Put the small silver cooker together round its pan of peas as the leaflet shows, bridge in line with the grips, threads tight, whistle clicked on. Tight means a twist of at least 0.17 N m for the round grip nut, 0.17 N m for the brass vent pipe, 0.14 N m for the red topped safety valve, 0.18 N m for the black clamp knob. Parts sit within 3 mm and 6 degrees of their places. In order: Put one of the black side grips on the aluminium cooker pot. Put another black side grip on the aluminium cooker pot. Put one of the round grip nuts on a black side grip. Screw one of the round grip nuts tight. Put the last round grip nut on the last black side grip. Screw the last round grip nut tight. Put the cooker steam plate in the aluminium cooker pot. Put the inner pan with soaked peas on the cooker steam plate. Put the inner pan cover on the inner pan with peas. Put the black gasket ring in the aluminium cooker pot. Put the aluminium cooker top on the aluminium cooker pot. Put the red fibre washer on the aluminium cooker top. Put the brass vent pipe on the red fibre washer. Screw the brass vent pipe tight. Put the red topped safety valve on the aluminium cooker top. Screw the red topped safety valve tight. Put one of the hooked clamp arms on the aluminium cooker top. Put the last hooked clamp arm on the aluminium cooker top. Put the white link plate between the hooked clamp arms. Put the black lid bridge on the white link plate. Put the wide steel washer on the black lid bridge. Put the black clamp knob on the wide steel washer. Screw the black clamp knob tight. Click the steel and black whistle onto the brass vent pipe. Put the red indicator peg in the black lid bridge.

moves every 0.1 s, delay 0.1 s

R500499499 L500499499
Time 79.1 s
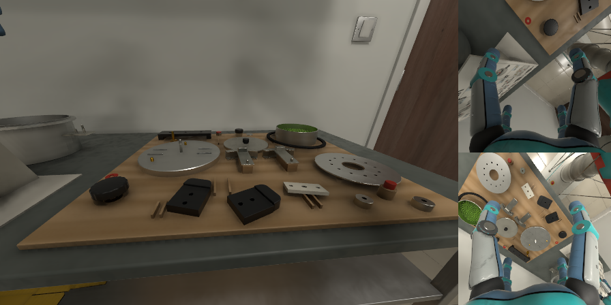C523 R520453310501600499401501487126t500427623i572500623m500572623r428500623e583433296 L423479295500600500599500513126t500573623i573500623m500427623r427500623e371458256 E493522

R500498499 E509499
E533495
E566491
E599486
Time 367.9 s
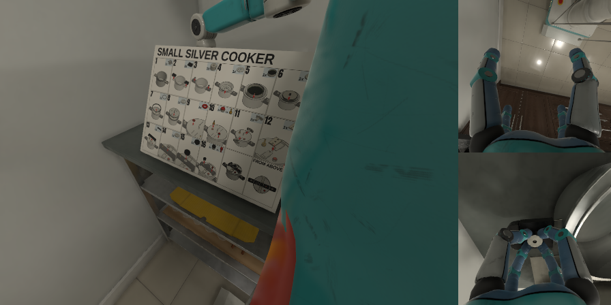C538 R478550411500600501517501401016t500485622i516500622m500514622r486500622e527481360 L414532191500600499586501551126t500573623i573500623m500427623r427500623e406464120 E440538

R501497499500502500500
R501497499500502500500
R501497499500502500500
R501497499500502500500
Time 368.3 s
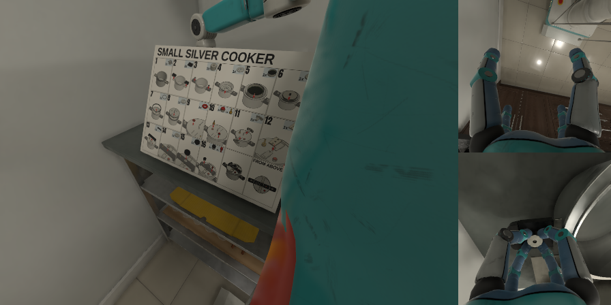C538 R478550411500600501514501401016t500485622i516500622m500514622r486500622e527481360 L414532191500600499586501551126t500573623i573500623m500427623r427500623e406464120 E440538

R501497499500502500500
R501497499500502500500
R501497499500502500500
R501497499500502500500
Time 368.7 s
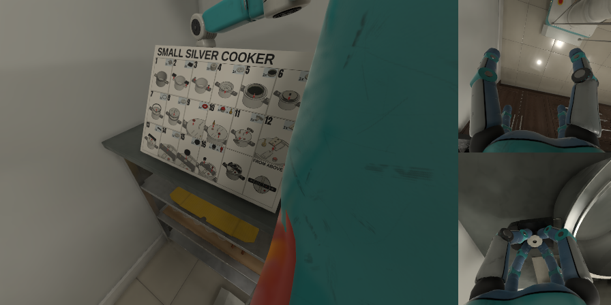C538 R478550411500600501512501401016t500485622i516500622m500514622r486500622e527481360 L414532191500600499586501551126t500573623i573500623m500427623r427500623e406464120 E440538

R501497499500502500500
R501497499500502500500
R501497499500502500500
R501497499500502500500
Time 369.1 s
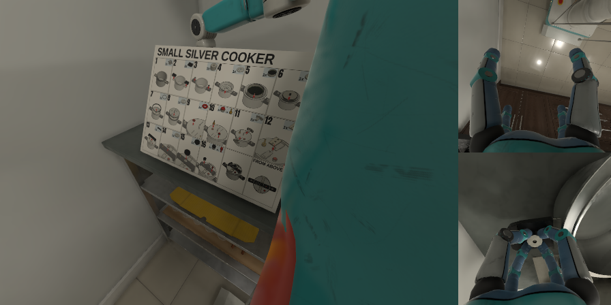C538 R478550411501600501510501401016t500485622i515500622m500514622r486500622e527481360 L414532191500600499586501551126t500573623i573500623m500427623r427500623e406464120 E440538

R501498499500500500500
hold
hold
hold
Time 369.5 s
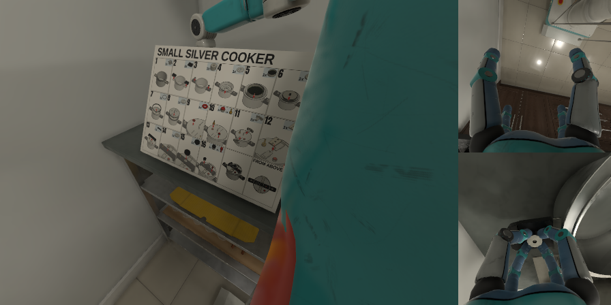C538 R478550411501600501510501401016t500485622i515500622m500514622r486500622e527481360 L414532191500600499586501551126t500573623i573500623m500427623r427500623e406464121 E440538

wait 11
R501498500500502500500
R501498500500503500500
R501498500500504500500
R501498500500504500500
hold
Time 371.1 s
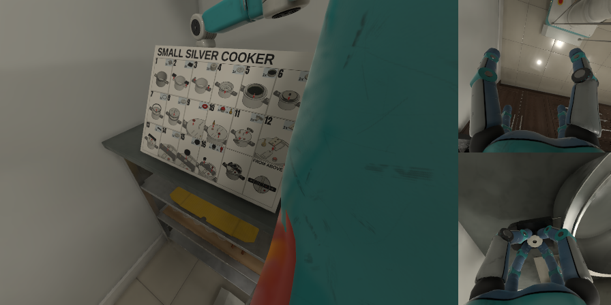C538 R477552410501600501507500400016t500485622i515500622m500514622r486500622e525482359 L412533191500600499586501550126t500573623i573500623m500427623r427500623e404466120 E440538

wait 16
Rt500520488i473499482m500471480r527499481
R501498499t500509496i487499494m500486493r514499493
Rt500499500i500500501m500500501r500500501
Rt500498500i502500500m500502500r498500500
Rt500498499i503500499m500503499r498500499
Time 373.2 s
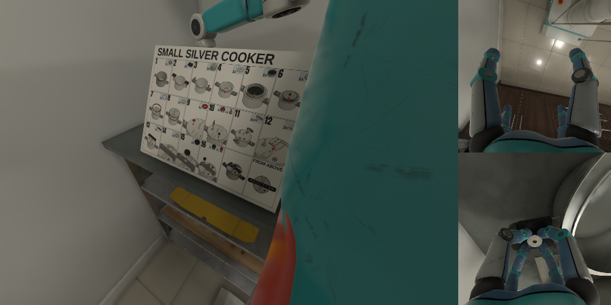C538 R477552410501600501505501400018t500484623i516500623m500515623r485500623e526482359 L412533191500600499586501550126t500573623i573500623m500427623r427500623e404466120 E440538

Rt500499499i502500499m500502499r499500499
hold
Ri500500501
Ri499500500
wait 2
R500489499
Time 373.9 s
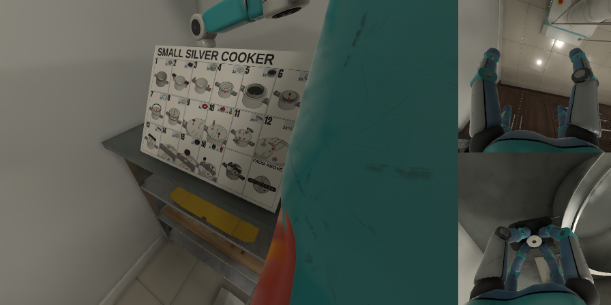C538 R477552410501600501505500400023t500482622i518500622m500518622r483500622e526482359 L412533191500600499586501550126t500573623i573500623m500427623r427500623e404466120 E440538

R499479499500501500500
R501468498500505500500
R504464497500510500500t500499500i501500500m500502500r498500500
R507469496500514501500t500499501i502500501m500503501r497500501
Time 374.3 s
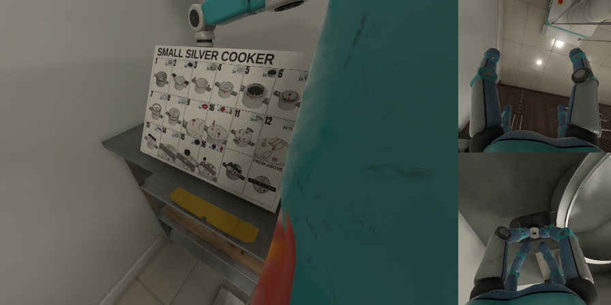C538 R477544410501600500501500400023t500481622i518500622m500518622r483500622e528478360 L412533191500600499586501550126t500573623i573500623m500427623r427500623e404466120 E440538

R508478495500516501500t500498501
R509484494500517500500i502500501
R509487494500518500500
R509489494500518500500r499500500
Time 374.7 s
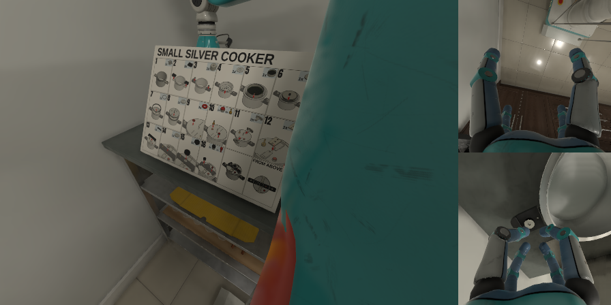C538 R480534408500600501478501402027t500480623i520500623m500520623r480500623e535473361 L412533191500600499586501550126t500573623i573500623m500427623r427500623e404466120 E440538

R510491493500517500500
R512493491500517500500
R514495491499517500500e517490499
R515496491499517500500
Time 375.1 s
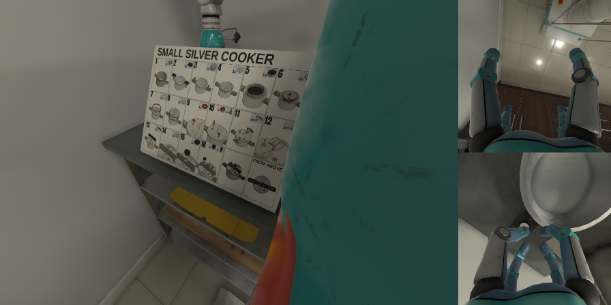C538 R484531405501600501453501412028t500480623i520500623m500520623r479500623e542470361 L412533191500600499586501550126t500573623i573500623m500427623r427500623e404466120 E440538

R515496491500517500500
R515497491500517500500
R514497491500518500500
R513498491500518500500
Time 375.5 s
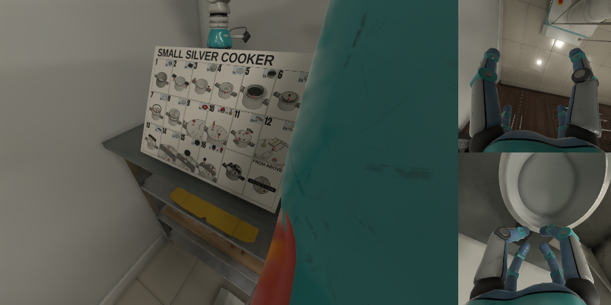C538 R490531401501600501432501427028t500479623i520500623m500520623r479500623e550466360 L412534191500600499586501550126t500573623i573500623m500427623r427500623e404466120 E440538

R513499491500517500500
R513497491499517500500
R514496490499517500500
R514497490500517500500
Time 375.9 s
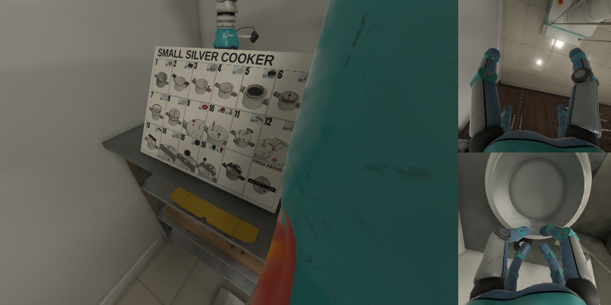C538 R496531397501600500415501447028t500479623i520500623m500520623r479500623e556463359 L412534191500600499586501550126t500573623i573500623m500427623r427500623e404466120 E440538

R513497490500517500500
R514498490500518500500
R514498491500518501500
R515498491500517500500
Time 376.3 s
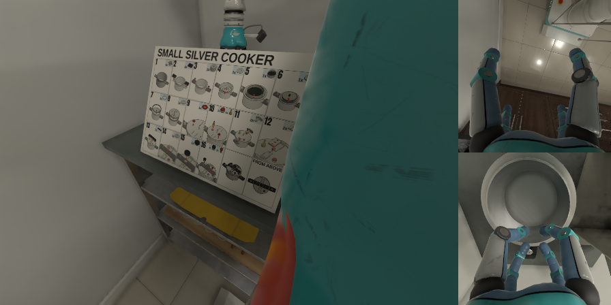C538 R501530393501600500404501471028t500479623i520500623m500520623r479500623e562460357 L412534191500600499586501550126t500573623i573500623m500427623r427500623e404466120 E440538

R515498491499517500500
R514498491499517500500
R515498490500517500500
R515497489500517500500
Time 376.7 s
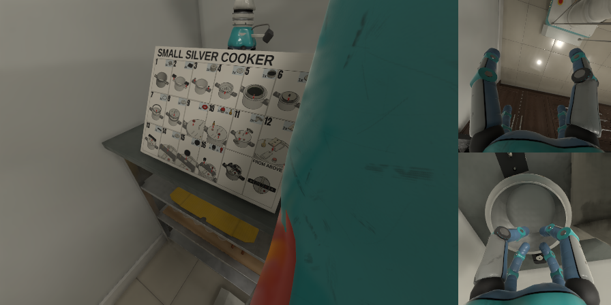C538 R507530389501600499400501497028t500479623i520500623m500520623r479500623e568456354 L412534191500600499586501550126t500573623i573500623m500427623r427500623e404466120 E440538

R514497489500517500500
R511497492500514500500
R507497495500510500500
R504498498
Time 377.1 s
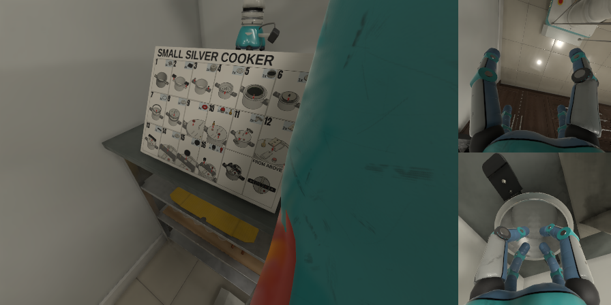C538 R513529385501600499402501521028t500479623i520500623m500520623r479500623e573451351 L412534191500600499586501550126t500573623i573500623m500427623r427500623e404466120 E440538

hold
hold
hold
B499500500
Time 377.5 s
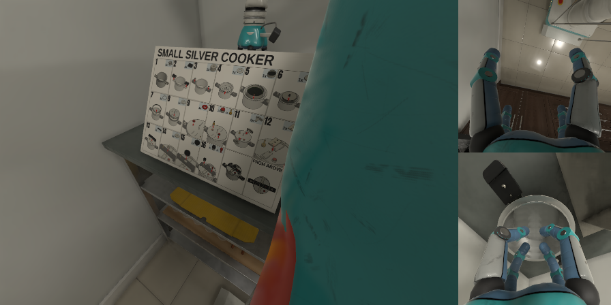C538 R514529385500600499403501525028t500479623i520500623m500520623r479500623e574451351 L412534191500600499586501550126t500573623i573500623m500427623r427500623e404466120 E440538

B495500500
B489500500
B484500502
B479500504
